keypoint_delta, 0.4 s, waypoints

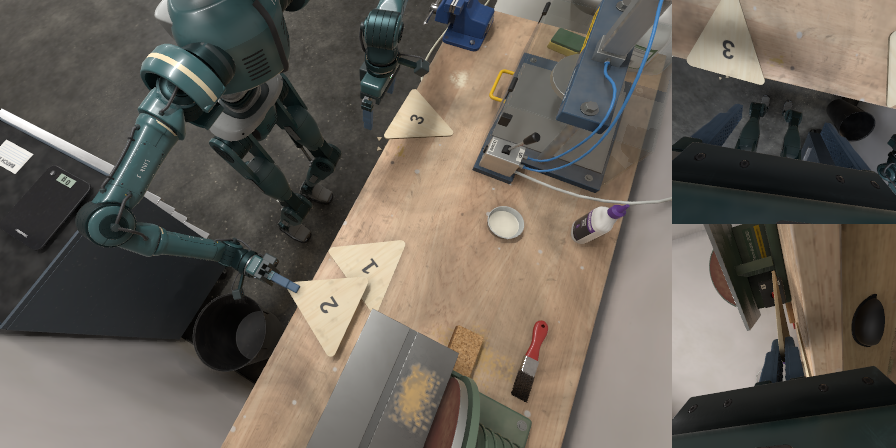R -176 838 148, 88 0 -47, 0 100 0, 6. L 51 663 559, 0 100 0, -47 0 -88, 110. Camera 1752, -8 93 36, 100 8 0

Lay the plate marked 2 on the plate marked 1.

R539503570501505503501494503 L500500500
